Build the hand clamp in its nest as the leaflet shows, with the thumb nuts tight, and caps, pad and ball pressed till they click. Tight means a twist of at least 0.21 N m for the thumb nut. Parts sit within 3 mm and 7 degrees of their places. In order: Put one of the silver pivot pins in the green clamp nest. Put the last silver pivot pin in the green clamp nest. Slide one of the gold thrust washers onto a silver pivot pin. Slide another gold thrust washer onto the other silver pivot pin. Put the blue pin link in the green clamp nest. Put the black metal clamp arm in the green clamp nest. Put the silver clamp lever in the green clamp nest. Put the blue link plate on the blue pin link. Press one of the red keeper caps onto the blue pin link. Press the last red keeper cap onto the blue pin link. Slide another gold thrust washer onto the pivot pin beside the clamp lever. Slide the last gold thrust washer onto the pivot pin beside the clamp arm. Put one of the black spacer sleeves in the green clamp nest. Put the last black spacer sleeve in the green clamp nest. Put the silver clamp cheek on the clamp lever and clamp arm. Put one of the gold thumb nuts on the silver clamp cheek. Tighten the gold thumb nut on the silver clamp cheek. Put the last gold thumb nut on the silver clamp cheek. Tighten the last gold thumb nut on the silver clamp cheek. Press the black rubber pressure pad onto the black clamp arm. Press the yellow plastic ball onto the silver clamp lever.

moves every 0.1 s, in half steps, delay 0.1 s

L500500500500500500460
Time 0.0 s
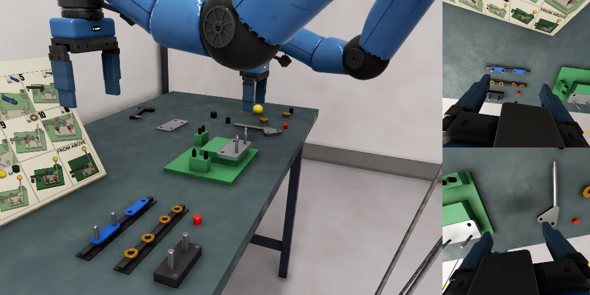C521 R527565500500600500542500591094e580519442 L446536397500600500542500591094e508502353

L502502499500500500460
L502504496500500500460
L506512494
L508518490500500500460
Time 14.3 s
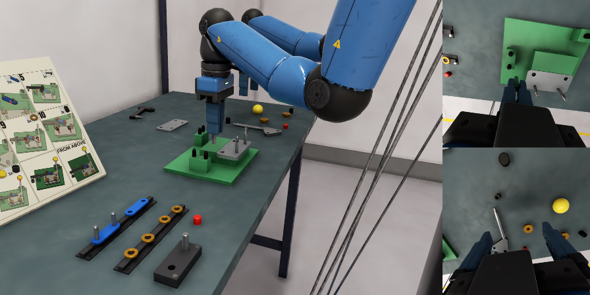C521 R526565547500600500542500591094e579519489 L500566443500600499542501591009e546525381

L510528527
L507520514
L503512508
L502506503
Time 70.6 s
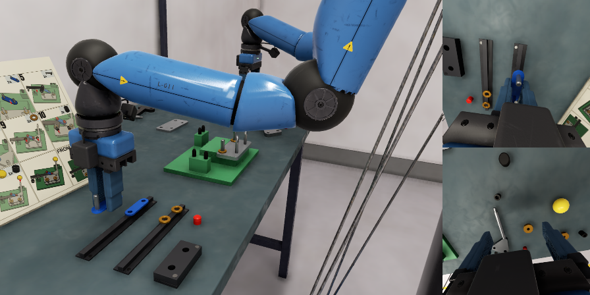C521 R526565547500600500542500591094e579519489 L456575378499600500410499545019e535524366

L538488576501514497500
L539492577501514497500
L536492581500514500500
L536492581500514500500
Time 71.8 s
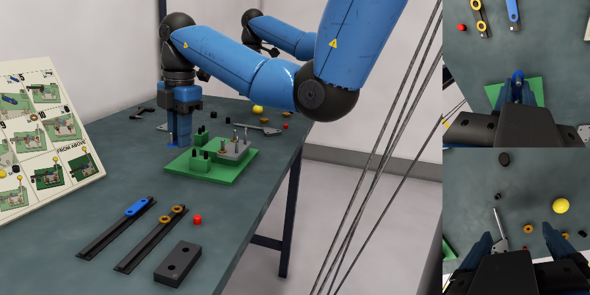C521 R526565547500600500542500591094e579519489 L481567430500600499429500571019e541524379

L541494578503514501500
L541496578500514500500
L542498575500514500500
L540502572502512499500
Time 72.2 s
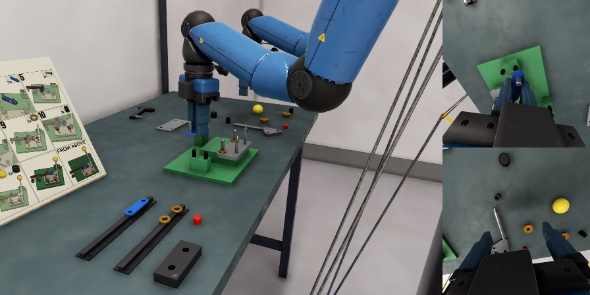C521 R526565547500600500542500591094e579519489 L490567447500600499438500578019e540522386

L535510565502508499500
L528518558
L517532537
L508542516
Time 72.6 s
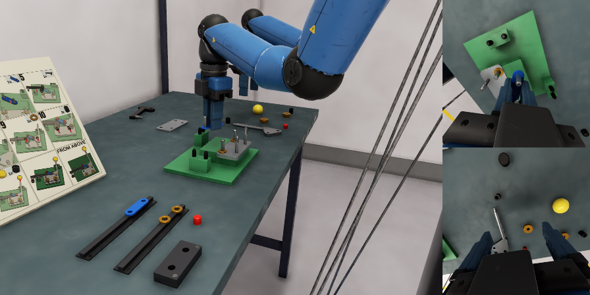C521 R526565547500600500542500591094e579519489 L498569462500600499443500582019e540520394

L502540503
L500530500
L499518498
L499510498
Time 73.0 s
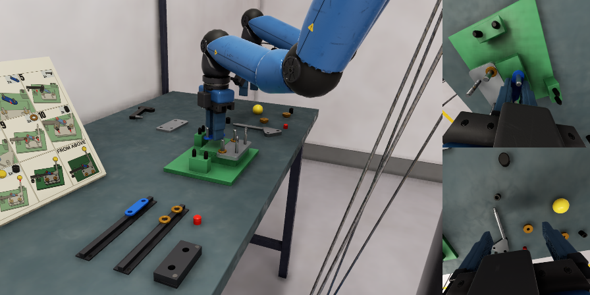C521 R526565547500600500542500591094e579519489 L499577464500600500442500582019e540519396

hold
hold
hold
L502502499
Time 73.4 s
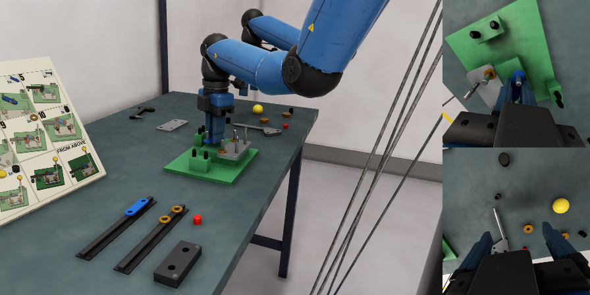C521 R526565547500600500542500591094e579519489 L499579464500600500442500582019e540519395

L504506499
L506506498
L506504498
L504502499
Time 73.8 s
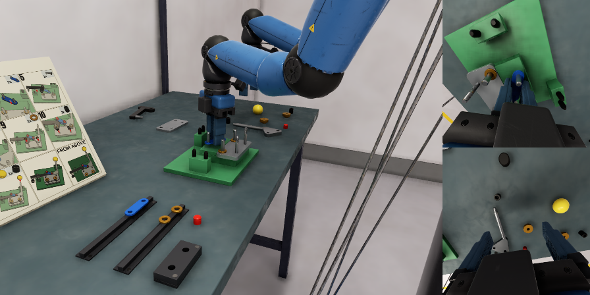C521 R526565547500600500542500591094e579519489 L499580464500600500442500582019e540519395

hold
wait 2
L499502498
hold
L501502497
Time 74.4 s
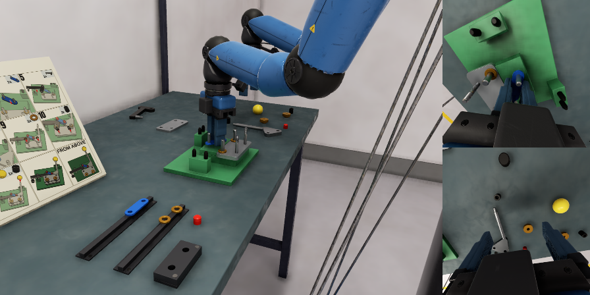C521 R526565547500600500542500591094e579519489 L500581464500600500442500582019e540520395

L501502497
L502502499
L500502500
L500504500
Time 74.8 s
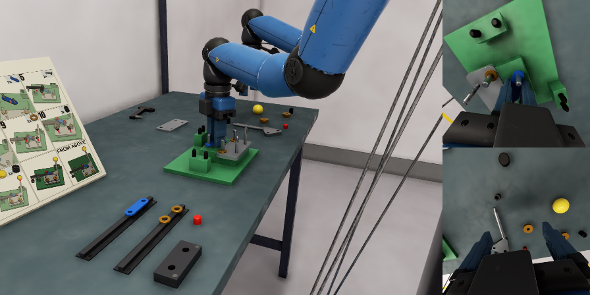C521 R526565547500600500542500591094e579519489 L500581464500600500442500582019e541520395

hold
L500500500
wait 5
L500500500500500500515
L500500500500500500514
hold
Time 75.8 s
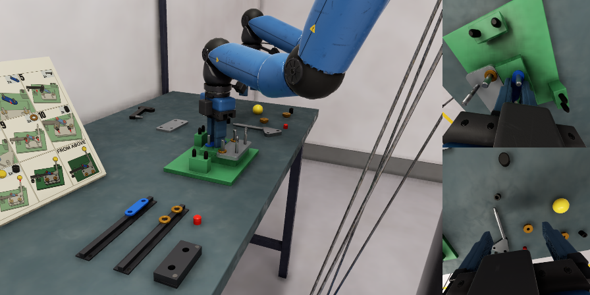C521 R526565547500600500542500591094e579519489 L500581464500600500442500582019e540520395

hold
hold
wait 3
R500498500500498500460 L500496500
R498498501500496500460 L500492500
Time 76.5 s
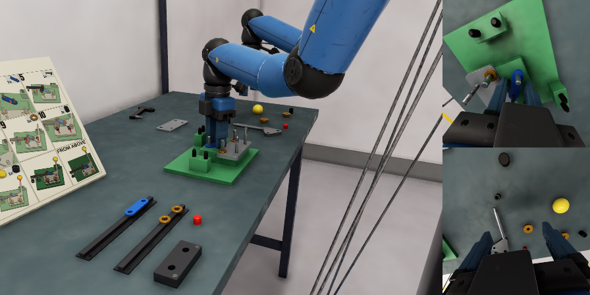C521 R526565547500600500542500591094e579519489 L500581464500600500442500582033e540520395

R497496502500494500460 L500486500
R495494503500492500500 L500482500
R492492505500488500500 L501476497
R490490507500484500460 L501468497
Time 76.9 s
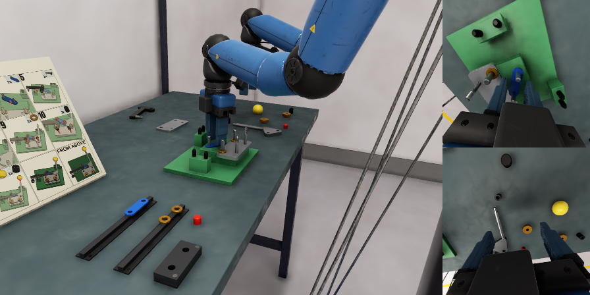C521 R526564548500600500539500592087e578519489 L500579464500600500442500582033e540520395

R487488509500480500471 L502462499
R486488512500478500500 L501458497
R483486514500474500500 L499452491
R478486514500472500500 L496448483
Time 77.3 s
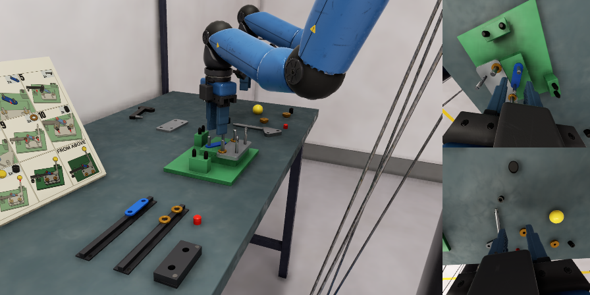C521 R523562550500600500524500597037e576517492 L500571463500600500443500582033e541520394

R475486514500470500500 L491454475503496505500
R479486511500470500500 L485462467505492508500
R480484510501470502500 L482470457505490508500
R482484512501468502500 L478478455507488510500
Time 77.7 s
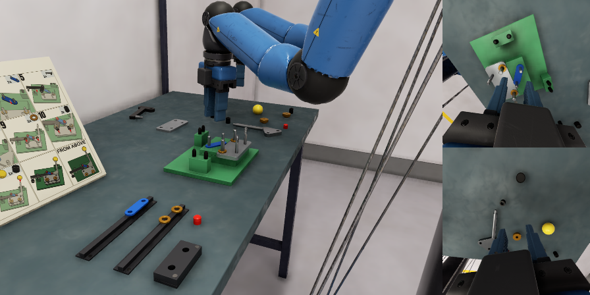C521 R518559553500600500501500600037e572514496 L498561458497600502440496580033e542521391

R480484513500468500500 L478482452507488510500
R478484514500470500500 L479480449507490510500
R477484513500470500500 L479478449507490510500
R477484513500470500500 L480476451507490510500
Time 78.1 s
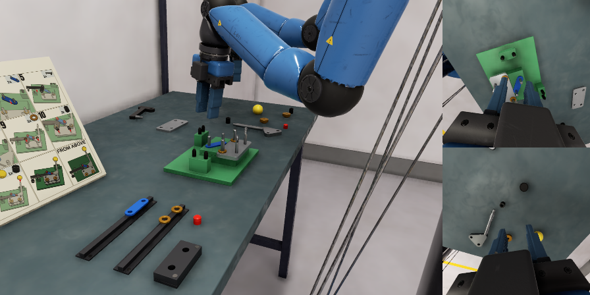C521 R513556556500600500477500597037e568511499 L493556447489599507434487574033e545524382

R479484511500470500500 L481476453508490509500
R480482513500468500500 L480476451508490509500
R480482513500468500500 L480478451507490510500
R478482514501470502500 L480478451505488508500
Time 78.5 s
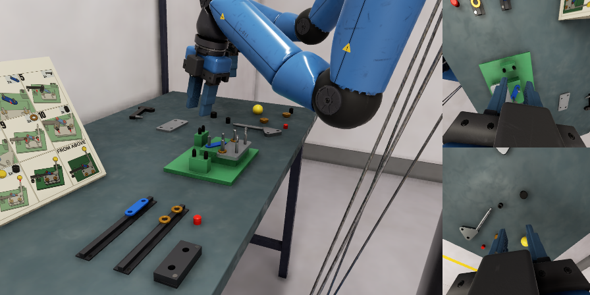C521 R509552559500600499455501589037e564506502 L489550436481597512430478568033e549526375

R478486514501470502500 L479476449505488508500
R480486513500470500500 L479472449507490510500
R479484511500470500500 L480470451507490510500
R479484511500470500500 L483468452507490510500
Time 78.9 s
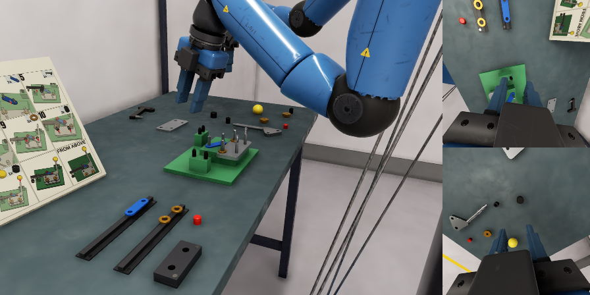C521 R504549561500600500437500578037e560502506 L485546427474595515427470561033e552527369

R479484511500470500500 L483466456507490510500
R478484514500470500500 L483466459507490510500
R482486512501472502500 L481468464505490508500
R485488510501476502500 L484472468504492507500
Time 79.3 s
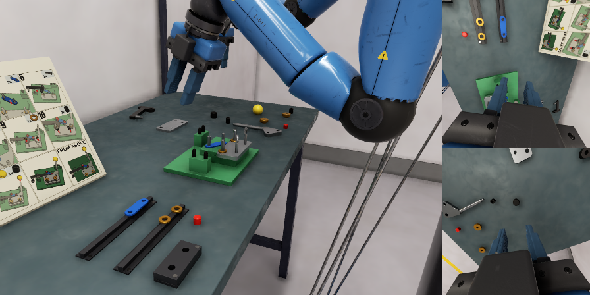C521 R499545564500600499419501559037e555496509 L480538415465592518425460553033e556527365

R488490510500480500500 L489476472504492507500
R489490509500484500500 L492482477503494505500
R490492507500486500500 L493486478502496503500
R491494504500490500500 L493488483502496503500
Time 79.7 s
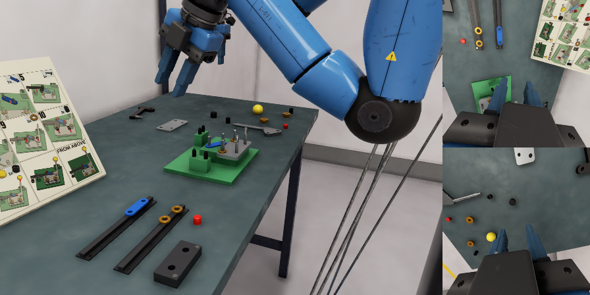C521 R496543567500600500411500545037e553492511 L478532409460589520424455547033e557527364

R494496502500494500500 L495492489
R496496501500496500500 L498496494501498502500
hold
hold
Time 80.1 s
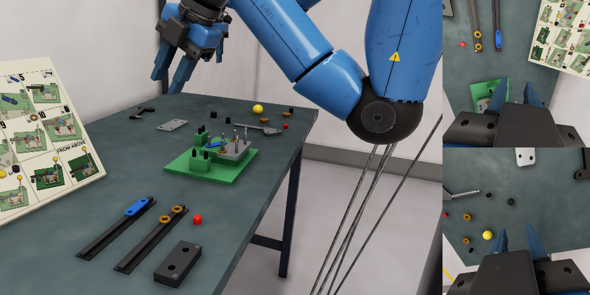C521 R494542567500600500408500540037e551490512 L477531406458588520424453545033e557527364

hold
B501499502
B506496506
B512492512
R498502504 B518488519
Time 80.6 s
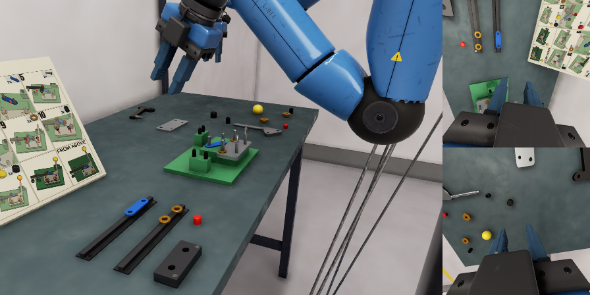C521 R493542567500600500408500539037e550490513 L476530406457588520423453544033e557527365

R494506506500500500500 B523485525
B528483529
B530481532
B532480534
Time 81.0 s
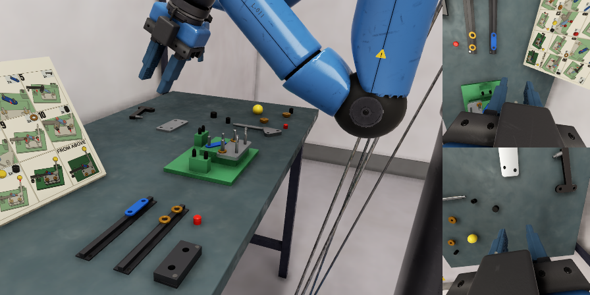C521 R474542569500600500405500532037e536490518 L470530407456588516420453538033e554527371

B532480534
L501498497 B531481533
R502498499 B528482531
B525484527
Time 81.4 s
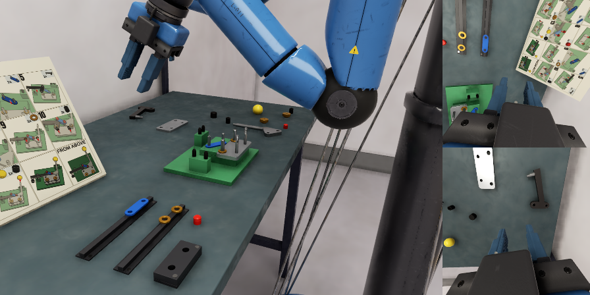C521 R448542569500600500402500522037e515490525 L461531407455588512417453530033e548527380

B520487522
B515490517
B509494510
hold
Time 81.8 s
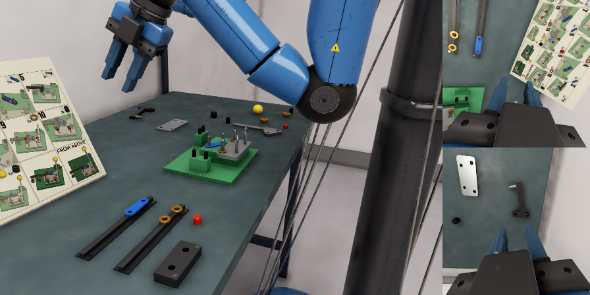C521 R431543567500600500401500515037e501490528 L454531407454588508415453524033e543527386

hold
hold
R502502499 L502504499
R498516501e500514500 L498514501e500514500
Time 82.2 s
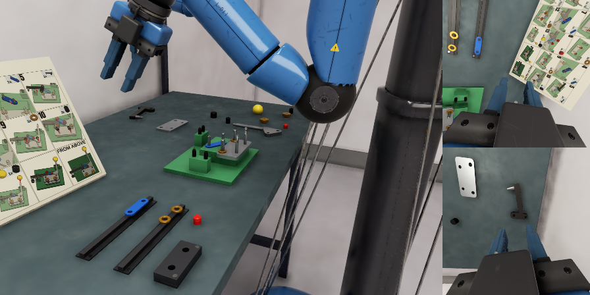C521 R430542566500600500401500515037e499490528 L455530406454588508415453523033e543527386

R498530501e500530500 L499528503e498530501
R498540501e500540500 L498540501e500540500
R498548501e500540500 L500548500e504542499
R502548499e500542500 L502550499e506542498
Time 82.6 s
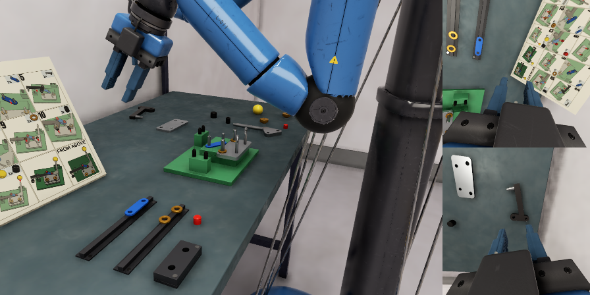C521 R430548567500600500401500515037e500496528 L454536406454588508415453523033e543533386

R502542499e500542500 L502544499e502540499
R502538499e500540500 L502538499e500540500
R500538500e500540500 L500538500e500540500
R500540500e500540500 L500540500e500540500
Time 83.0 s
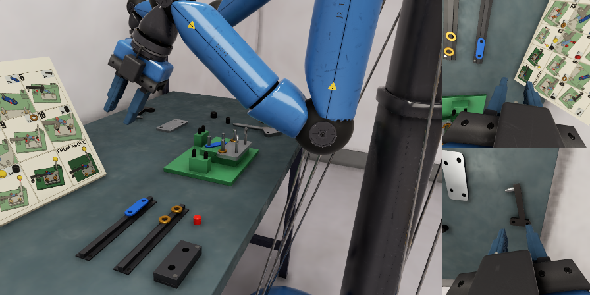C521 R430558567500600500401500515037e500505528 L454547406454588508415453523033e544542386

R500540500e500540500 L500540500e500540500
R500538500e500538500 L500538500e500540500
R500536500e500538500 L502536499e498540501
R500536500e500540500 L502538499e498540501
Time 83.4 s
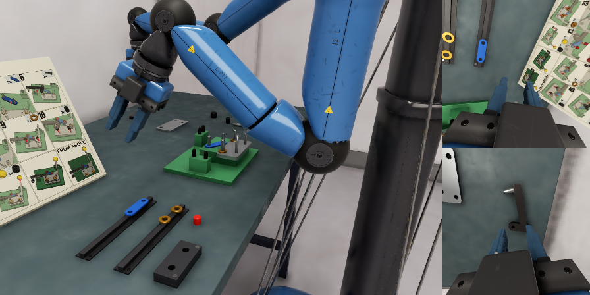C521 R430567567500600500401500515037e500514528 L454556406454588508415453523033e544551386

R500538500e500540500 L500540500e498540501
R500540500e500540500 L500540500e500540500
R500536500e500540500 L500536500e496540501
R502526499e500538500 L500526500e491540503
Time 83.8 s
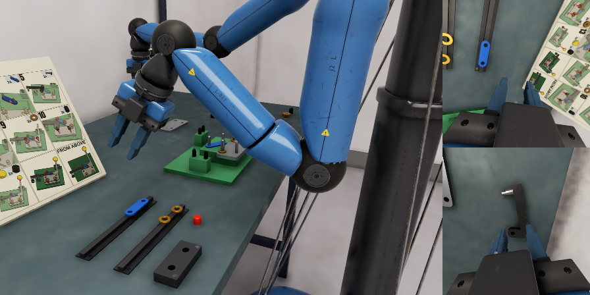C521 R430575567500600500401500515037e499523528 L454563406454588508415453523033e544560386

R502512499e500522500 L500512500e492524503
hold
hold
hold
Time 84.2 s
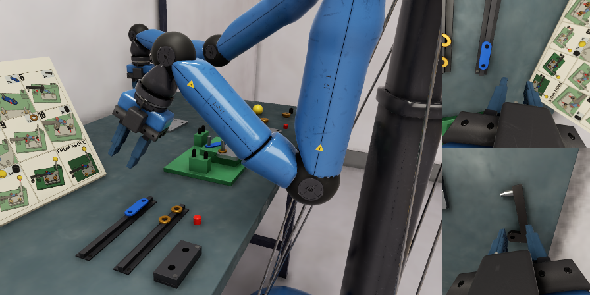C521 R430579567500600500401500515037e500528528 L454568406454588508415453523033e543565386

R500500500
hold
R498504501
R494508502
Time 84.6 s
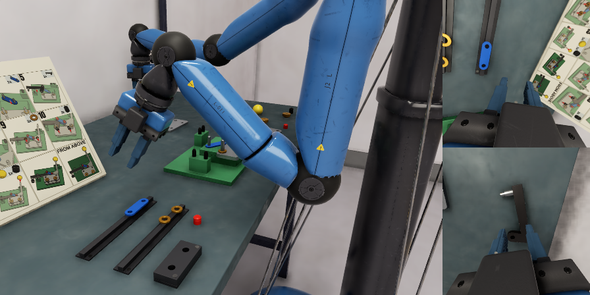C521 R430580567500600500401500515037e499528528 L454568406454588508415453523033e543565386

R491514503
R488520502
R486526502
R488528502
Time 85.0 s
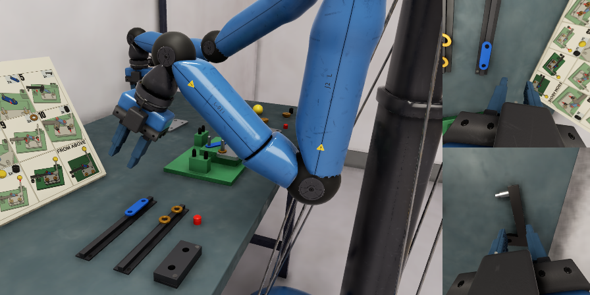C521 R427583567500600500401500515037e498525528 L454568406454588508415453523033e543565386

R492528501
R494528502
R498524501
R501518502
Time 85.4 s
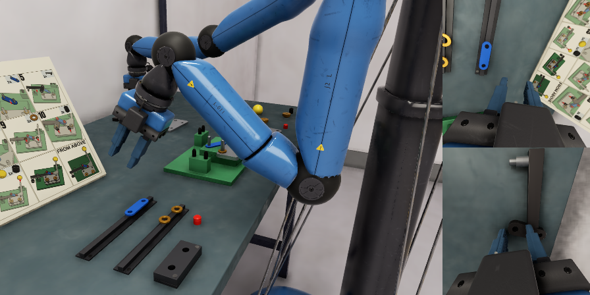C521 R425589568500600500401500515037e495521529 L454568406454588508415453523033e543565386

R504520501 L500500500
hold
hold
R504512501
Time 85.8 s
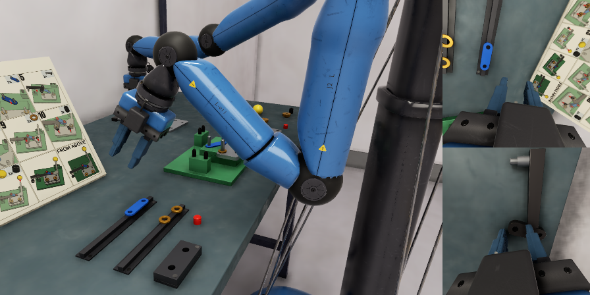C521 R425589568498600500401498515036e495521530 L455568406454588508415453523033e543565386

R503504501
R503492501
R503480501
R502474499
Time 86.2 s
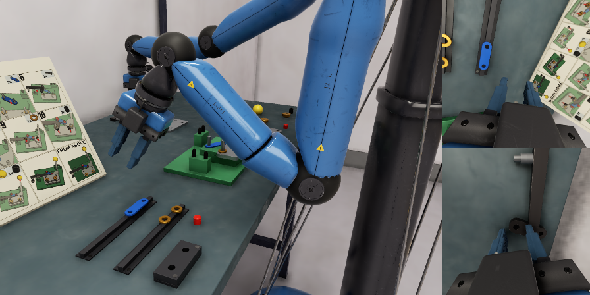C521 R425589568500600500401500515037e496521529 L454568406454588508415453523033e543565386

R502476499
R500484500
R500494500
hold
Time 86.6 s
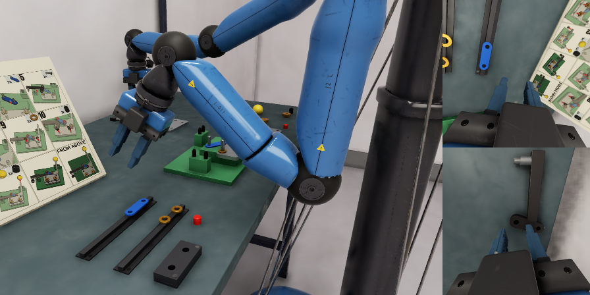C521 R426584568500600500401500515037e496521529 L454568406454588508415453523033e543565386

hold
hold
hold
R499498498
hold
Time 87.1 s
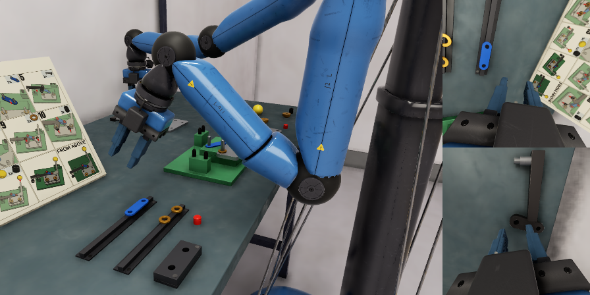C521 R426584568500600500401500515037e496521529 L454568406454588508415453523033e543565386

hold
hold
R495498497500502500500
R491494492500506500500
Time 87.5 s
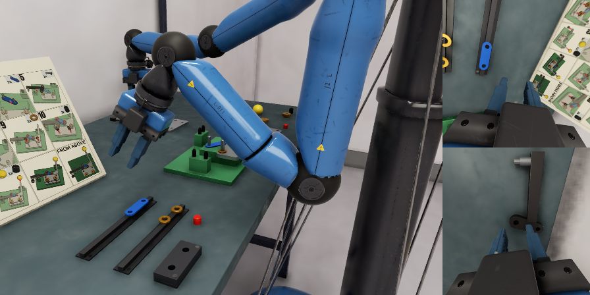C521 R425584568500600500401500515037e496521529 L454568406454588508415453523033e543565386

R483490487500508500500
R477486482500512500500
R472484480500512500500
R473484482500512500500
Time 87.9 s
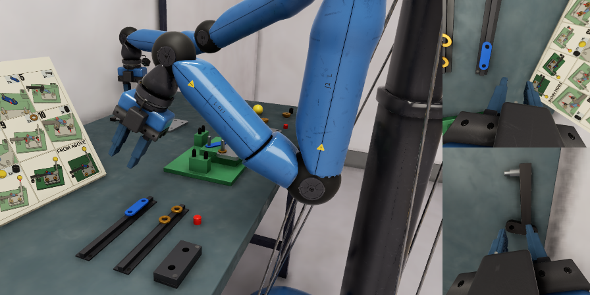C521 R421582564500600500403500522037e493518529 L454568406454588508415453523033e543565386

R475484481500514500500
R477484480500512500500
R480486485500510500500
R487490492500506500500
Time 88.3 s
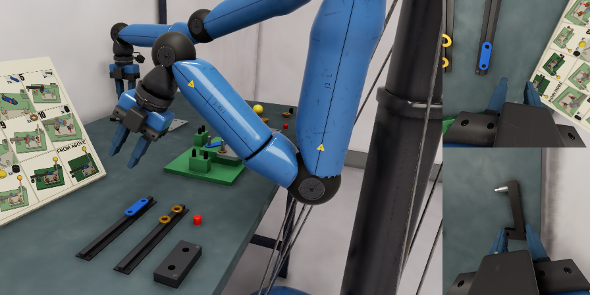C521 R415579560500600500405500531037e488510527 L454568406454588508415453523033e543565386

hold
hold
hold
hold
hold
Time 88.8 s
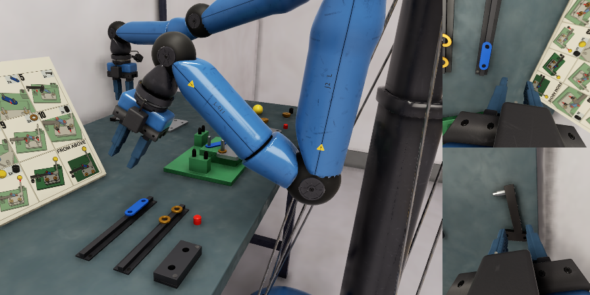C521 R414578560500600500406500533037e486506527 L454568406454588508415453523033e543565386

L500500500
R499500498 L500502500
R500502500
R500504500e502508499 L500502500
L500504500
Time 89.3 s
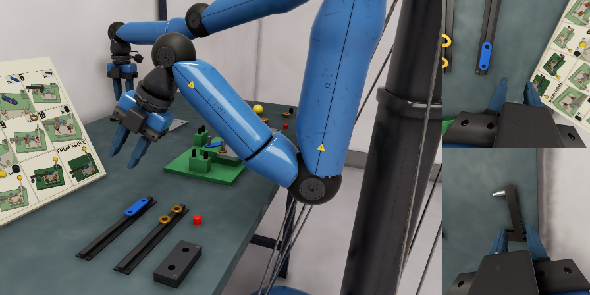C521 R414578560500600500406500533037e486506527 L454568406454588508415453523033e543565386

R500504500 L500504500
R500504500e500506500 L500504500
R502506499e502514499 L502506499
R500506500e502512499 L502506499
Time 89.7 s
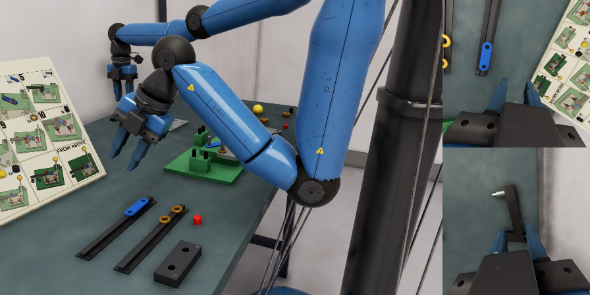C521 R414579560500600500406500533037e486507527 L454570406454588508415453523033e543566386

R500506500e500508500 L500506500
R502508499e500508500 L500508500
R500508500e500508500 L500508500
R500510500e500510500 L500510500
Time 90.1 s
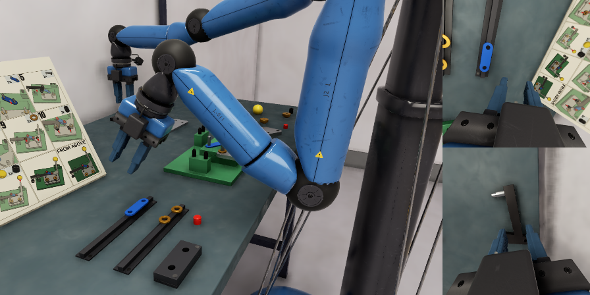C521 R414581560500600500406500533037e486510527 L454571406454588508415453523033e543568386

R500508500e500510500 L500508500
R500508500e500510500 L500508500
R500510500e500510500 L500510500
R502510499e500510500 L502510499
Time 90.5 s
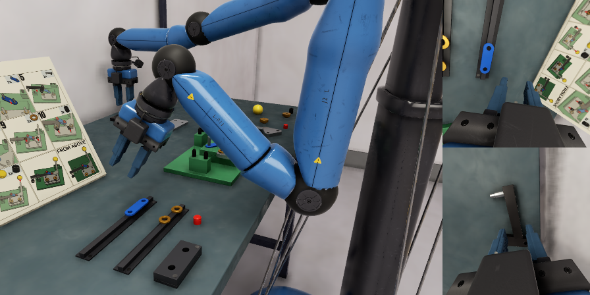C521 R414583560500600500406500533037e486512527 L454573406454588508415453523033e543570386

R500508500e500510500 L502510499
R500510500e500510500 L500510500
R500510500e500510500 L500508500
R500508500e502510499 L500508500
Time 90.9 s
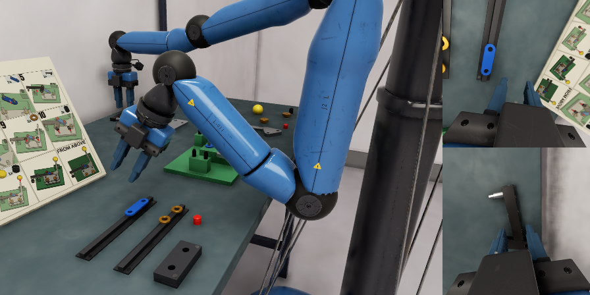C521 R414586560500600500406500533037e486514527 L454576406454588508415453523033e543573386

R500508500e502510499 L500510500
R502510499e500510500 L500510500
R502510499e500510500 L502508499
R500508500e500508500 L502508499
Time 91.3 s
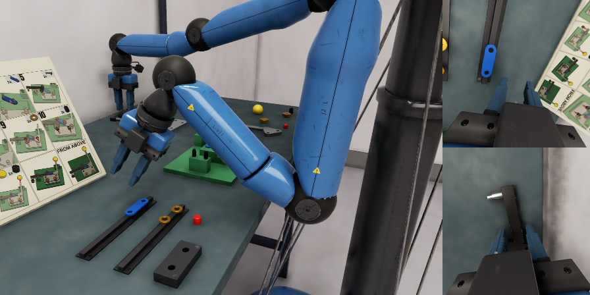C521 R414588560500600500406500533037e486516527 L454578406454588508415453523033e543575386

R500508500e500508500 L500508500
R500506500e500508500 L500508500
R500506500e500508500 L500508500
R500506500 L500506500
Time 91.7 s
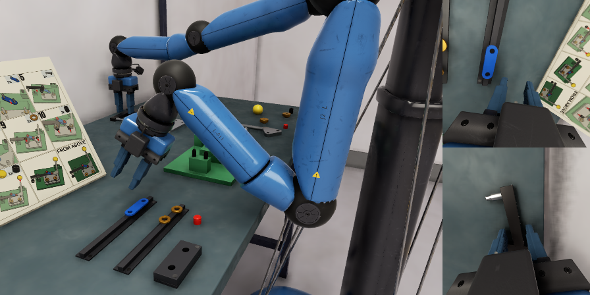C521 R414590560500600500406500533037e486518527 L454580406454588508415453523033e543577386

R500506500 L500504500
R500504500e502508499 L500504500
R500504500 L502506499
hold
